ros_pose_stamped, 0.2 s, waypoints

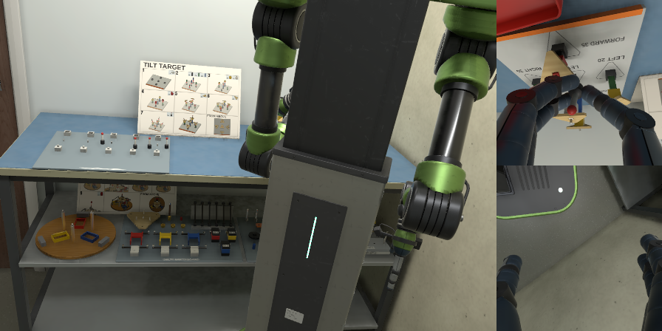R 128 -221 758, 21 0 -98, 98 0 21, 126, tips 0 -75 146, 12 74 147, -12 74 147. L 479 276 974, 51 15 -85, -21 98 5, 3, tips 0 10 145, 12 -8 146, -12 -11 146. Base. Camera -1010 -96 1509, 86 28 -42, 36 -93 12
right_pose: {position: {x: 0.1285, y: -0.2208, z: 0.7580}, orientation: {x: 0.702, y: 0.704, z: 0.073, w: 0.073}}
right_gripper: {position: 0.1261}
right_thumb: {thumb_x: 0.0000, thumb_y: -0.0749, thumb_z: 0.1456}
right_index: {index_x: 0.0115, index_y: 0.0737, index_z: 0.1467}
right_middle: {middle_x: -0.0115, middle_y: 0.0737, middle_z: 0.1467}
left_pose: {position: {x: 0.4793, y: 0.2765, z: 0.9744}, orientation: {x: -0.096, y: 0.956, z: 0.053, w: 0.273}}
left_gripper: {position: 0.0033}
left_thumb: {thumb_x: 0.0000, thumb_y: 0.0105, thumb_z: 0.1447}
left_index: {index_x: 0.0115, index_y: -0.0085, index_z: 0.1460}
left_middle: {middle_x: -0.0115, middle_y: -0.0115, middle_z: 0.1462}
base: {forward: 0.0000, left: 0.0000, turn_left: 0.000}

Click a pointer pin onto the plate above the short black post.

right_pose: {position: {x: 0.1286, y: -0.2208, z: 0.7579}, orientation: {x: 0.702, y: 0.704, z: 0.073, w: 0.074}}
right_index: {index_x: 0.0115, index_y: 0.0736, index_z: 0.1468}
right_middle: {middle_x: -0.0115, middle_y: 0.0736, middle_z: 0.1468}
left_pose: {position: {x: 0.5055, y: 0.2495, z: 0.9727}, orientation: {x: -0.093, y: 0.953, z: 0.051, w: 0.284}}
left_gripper: {position: 0.0000}
left_thumb: {thumb_x: 0.0000, thumb_y: 0.0042, thumb_z: 0.1426}
left_index: {index_x: 0.0115, index_y: -0.0036, index_z: 0.1441}
left_middle: {middle_x: -0.0115, middle_y: -0.0045, middle_z: 0.1434}
